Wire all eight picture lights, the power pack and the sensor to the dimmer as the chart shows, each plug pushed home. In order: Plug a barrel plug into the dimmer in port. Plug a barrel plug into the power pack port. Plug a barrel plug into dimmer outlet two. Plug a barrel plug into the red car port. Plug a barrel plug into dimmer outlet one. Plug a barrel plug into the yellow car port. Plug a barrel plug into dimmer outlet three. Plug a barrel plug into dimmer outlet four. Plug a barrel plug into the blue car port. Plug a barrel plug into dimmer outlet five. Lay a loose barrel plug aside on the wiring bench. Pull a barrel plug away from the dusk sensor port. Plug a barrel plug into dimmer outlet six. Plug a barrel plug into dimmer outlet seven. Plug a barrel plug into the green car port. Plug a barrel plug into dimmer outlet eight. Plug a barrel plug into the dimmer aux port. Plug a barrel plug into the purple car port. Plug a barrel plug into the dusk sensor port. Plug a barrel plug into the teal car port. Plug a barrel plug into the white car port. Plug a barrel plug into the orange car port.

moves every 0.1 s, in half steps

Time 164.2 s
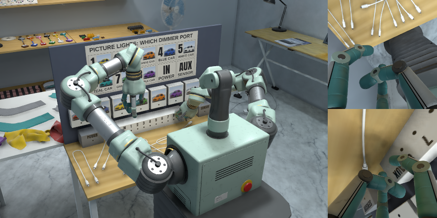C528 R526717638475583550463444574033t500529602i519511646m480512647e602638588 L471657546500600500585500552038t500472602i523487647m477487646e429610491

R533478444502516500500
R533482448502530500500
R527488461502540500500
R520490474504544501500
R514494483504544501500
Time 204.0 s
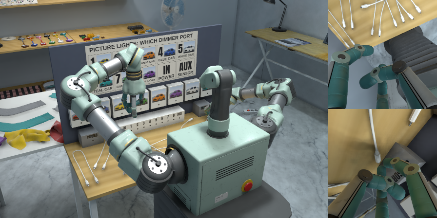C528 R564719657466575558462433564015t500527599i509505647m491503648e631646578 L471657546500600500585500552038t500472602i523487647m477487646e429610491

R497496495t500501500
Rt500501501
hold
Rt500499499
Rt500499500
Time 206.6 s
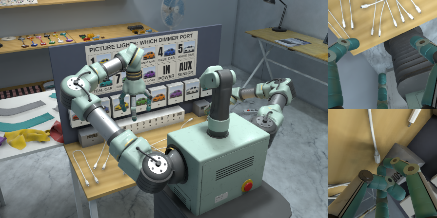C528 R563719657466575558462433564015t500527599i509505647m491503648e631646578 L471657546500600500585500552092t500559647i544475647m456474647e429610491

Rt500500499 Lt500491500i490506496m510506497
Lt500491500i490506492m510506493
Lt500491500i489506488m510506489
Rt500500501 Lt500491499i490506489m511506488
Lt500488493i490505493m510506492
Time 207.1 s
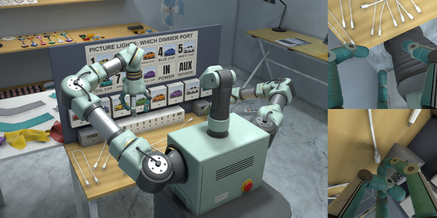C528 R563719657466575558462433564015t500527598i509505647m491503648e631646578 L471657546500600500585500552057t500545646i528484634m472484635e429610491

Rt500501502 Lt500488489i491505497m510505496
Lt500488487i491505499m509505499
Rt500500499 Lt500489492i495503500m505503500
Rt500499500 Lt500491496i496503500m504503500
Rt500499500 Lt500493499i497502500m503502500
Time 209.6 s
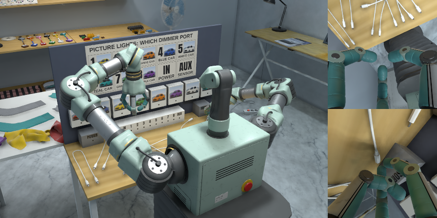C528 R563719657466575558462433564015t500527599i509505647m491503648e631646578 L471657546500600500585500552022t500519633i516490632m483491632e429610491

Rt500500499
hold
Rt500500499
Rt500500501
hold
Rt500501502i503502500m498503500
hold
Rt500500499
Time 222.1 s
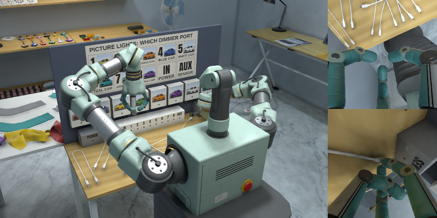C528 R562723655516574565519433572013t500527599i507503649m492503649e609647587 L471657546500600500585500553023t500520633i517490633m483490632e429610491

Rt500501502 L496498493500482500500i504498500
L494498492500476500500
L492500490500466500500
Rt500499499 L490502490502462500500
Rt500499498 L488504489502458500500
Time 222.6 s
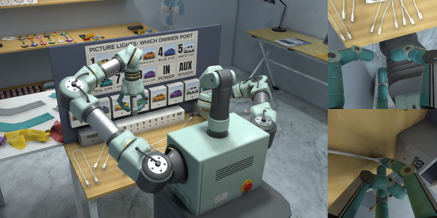C528 R562723655516574565519433572014t500528600i507503649m492503649e609647587 L469657545500600500572500569033t500524633i521488633m479488632e427611490

Rt500499498 L488506489500458500500
L488508489500456500500
L490510490500456500500
Rt500500501 L490510490500456500500
L490512490500458500500
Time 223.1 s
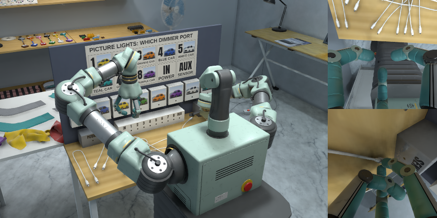C528 R562723655516574565519433572013t500527599i507503649m492503649e609647587 L467659543500600500545500590033t500524633i521488633m479488632e425614488

Rt500501502 L490514490500458500500
Rt500501502 L490518490500458500500
L490520490500458500500
Rt500500498 L490522490500456500500
Rt500499498 L490524490500456500500
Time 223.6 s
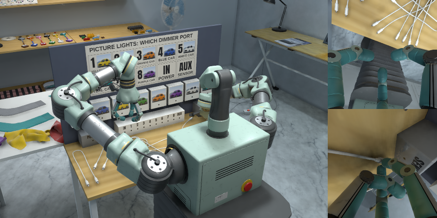C528 R562723655516574565519433572014t500528601i507503649m492503649e609647587 L465664542500600500512500599033t500524633i521488633m479488632e422618487

Rt500499498 L492526490500458500500
L492528490500458500500
L492530490502458500500
L492534490500456500500
Rt500501501 L492534490500458500500
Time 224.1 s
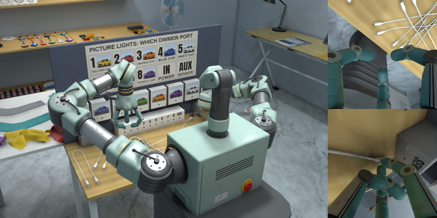C528 R562723655516574565519433572013t500527599i507503649m492503649e609647587 L463671540500600500479500598033t500524633i521488633m479488632e419624486

Rt500501502 L492536490500458500500e487544501
L492538492502458500500
L492540492500456500500
Rt500499499 L494542492500456500500
Rt500499498 L494544492500456500500
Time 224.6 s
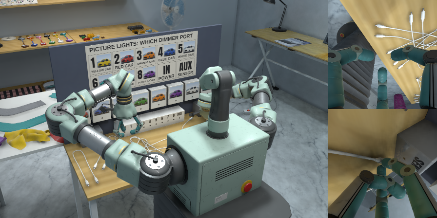C528 R562722655516574565519433572014t500528600i507503649m492503649e609648587 L461680539500600500447500585033t500524633i521488633m479488632e416633486

L494546490500458500500
L494548490500458500500
L496552491500458500500
L496554491500458500500
Rt500501501 L496556493502458500500
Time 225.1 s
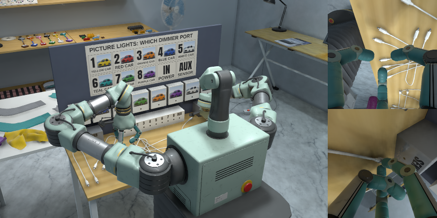C528 R562722655516574565519433572013t500527599i507503649m492503649e609648587 L460692537500600500422500563033t500524633i521488633m479488632e414643485

Rt500501502 L497556493502458500500
Rt500501502 L499560494500456500500
L499564494500456500500
Rt500499499 L499570496500458500500
Rt500499498 L499572496500466500500
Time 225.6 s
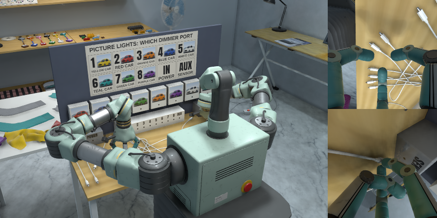C528 R562723655516574565519433572014t500528601i507503649m492503649e609648587 L459706536500600500406500533033t500524633i521488633m479488632e413655485

Rt500499498 L501570496500472500500
L501558496500480500500
L501544496502486500500
Rt500500501 L500524498
hold
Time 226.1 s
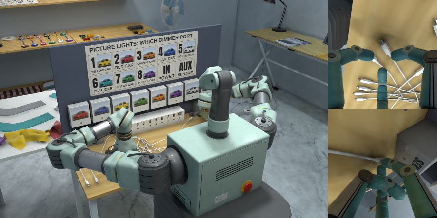C528 R562723655516574565519433572013t500527599i507503649m492503649e609648587 L460719536500600500402500518033t500524633i521488633m479488632e413665484

Rt500501502
Rt500501502
hold
Rt500500498
Rt500499498
Rt500499498 L499498498
L499502498
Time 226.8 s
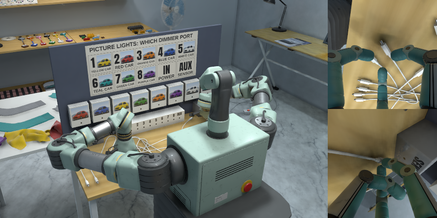C528 R562722655516574565519433572013t500527599i507503649m492503649e609648587 L460719536500600500402500518033t500524633i521488633m479488632e413665484

L499508498
L500516498
Rt500500501 L500522498
Rt500501502 L501526496
L499526496
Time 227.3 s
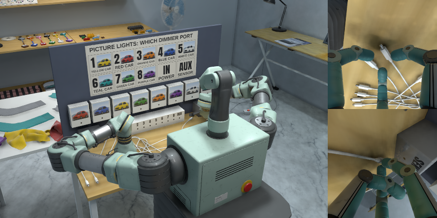C528 R562723655516574565519433572014t500528600i507503649m492503649e609648587 L459724536500600500402500518033t500524633i521488633m479488632e413667483

L499522498
Rt500499498 L499516498
L500508498
hold
hold
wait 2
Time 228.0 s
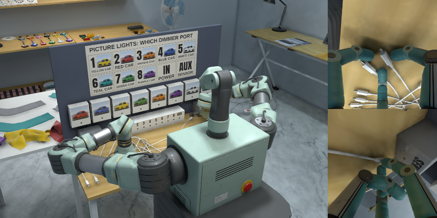C528 R562722655516574565519433572013t500527598i507503649m492503649e609648587 L459727536500600500402500518033t500524633i521488633m479488632e414670483

Rt500501501 L500500498
Rt500501502 L500502498
Rt500501502
hold
Rt500499499
Rt500499498
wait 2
Lt500494500i496502500m504502500
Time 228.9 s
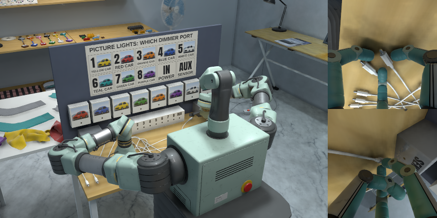C528 R562723655516574565519433572013t500527599i507503649m492503649e609648587 L459728536500600500402500518033t500524633i521488633m479488632e414670483

hold
Rt500501501 Li496502500m504502500
Rt500501502 Lt500496500i496503500m504502500
Rt500501502 Lt500497500i496503500m504502500
Lt500497500i496503500m504502500
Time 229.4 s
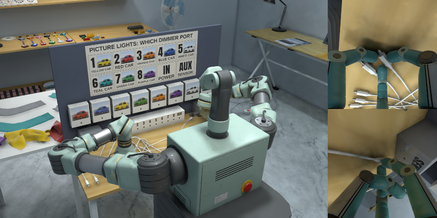C528 R562722655516574565519433572014t500528601i507503649m492503649e609648587 L459728536500600500402500518018t500517633i515492633m485491633e414670483

Rt500499499 Lt500496500i495502500m504502500
Rt500499498 Lt500501500i495502500m504503500
Rt500499498 Li500500499m504503500
Lt500499499i498502498m502502499
Lt500495497i496503496m502502497
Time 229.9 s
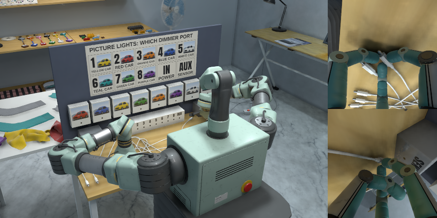C528 R562722655516574565519433572013t500527599i507503649m492503649e609648587 L459728536500600500402500518013t500517633i512493632m489493633e414670483

Rt500500501 Lm501501497
Lm502502498
Rt500501502 Li497504498
Rt500501502 Lt500496498
L500496498
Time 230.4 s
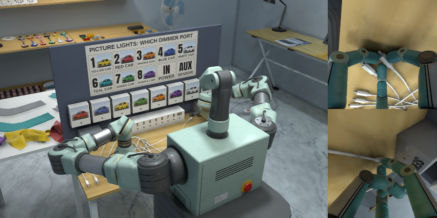C528 R562723655516574565519433572014t500528601i507503649m492503649e609648587 L459728536500600500402500518013t500516632i512493632m489493632e414670483

Rt500500498 L500488498
Rt500499498 L500480498
Rt500499498 L500476498
L500476498
L499476498
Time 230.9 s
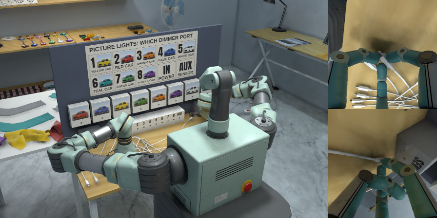C528 R562723655516574565519433572013t500527599i507503649m492503649e609648587 L460724536500600500402500518013t500516633i512493632m489493632e414668483

L499478498
Rt500501501 Li497504498m500503499
Rt500501502
hold
hold
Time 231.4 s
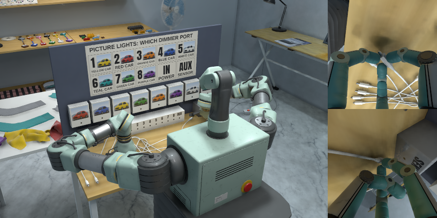C528 R562723655516574565519433572014t500528601i507503649m492503649e609648587 L459722536500600500402500518012t500516633i511494633m489493632e413666483

Rt500499499
Rt500499498
Rt500499498
hold
hold
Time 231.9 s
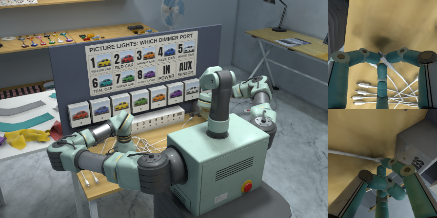C528 R562723655516574565519433572013t500527598i507503649m492503649e609648587 L459722536500600500402500518012t500516633i511494632m488493632e413666483

Rt500500501
hold
Rt500501502
Rt500501502
hold
Rt500500498
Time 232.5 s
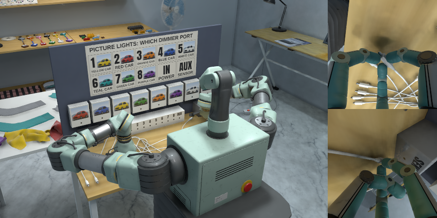C528 R562723655516574565519433572014t500528600i507503649m492503649e609648587 L459722536500600500402500518012t500516632i511494632m488493632e413666483

Rt500499498
Rt500499498
hold
hold
hold
Rt500501501
Rt500501502
hold
hold
Rt500499499
Rt500499498
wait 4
Rt500501501
Rt500501502
